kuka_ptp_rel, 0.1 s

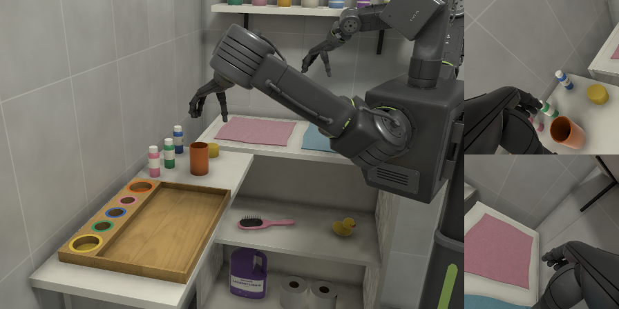R joints -3 130 10 113 110 -48 33, 482 -333 234, 0 0 -100, 100 0 0, 81, tips 13 -10 103, 18 89 104, 3 90 105, -11 90 102, -24 88 86. L joints 132 38 -122 108 83 -66 76, 545 150 178, -1 0 -100, -99 -12 1, 76, tips 13 4 105, 18 -85 105, 3 -85 105, -10 -85 102, -24 -84 88. Torso joints 643. Base. Camera -192 1007 538, 56 -73 -39, -79 -62 2

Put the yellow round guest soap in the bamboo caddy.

L: PTP_REL {A1 -2.46, A2 -4.31, A3 -0.46, A4 -3.97, A5 -0.30, A6 0.08, A7 3.06}
L: GRIP(77.5)
